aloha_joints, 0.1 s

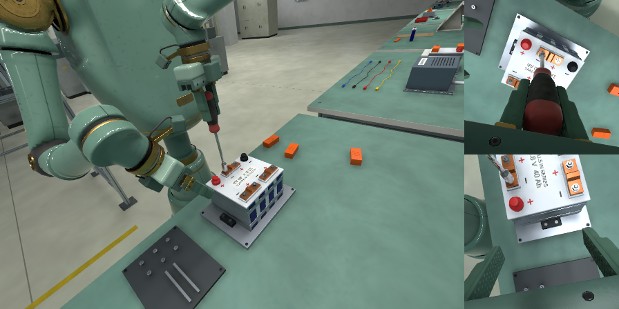R joints 6 20 -9 115 98 -128 -17, 346 -170 200, 1 50 -86, 100 -1 0, 94. L joints 98 3 -107 112 -119 86 97, 300 -38 307, 7 -1 -100, -22 98 -2, 29. Torso joints 516. Base. Camera 680 -335 504, -61 55 -57, 73 66 -15
[1.712, 0.061, -1.874, 1.957, -2.084, 1.508, 1.685, 0.27, 0.098, 0.351, -0.149, 2.001, 1.703, -2.234, -0.296, 0.86, 0.516, 0.000, 0.000, 0.000]

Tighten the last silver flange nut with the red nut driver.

[1.761, 0.040, -1.920, 1.956, -2.029, 1.435, 1.258, 0.18, 0.100, 0.351, -0.149, 1.999, 1.704, -2.234, -0.295, 0.86, 0.516, 0.000, 0.000, 0.000]
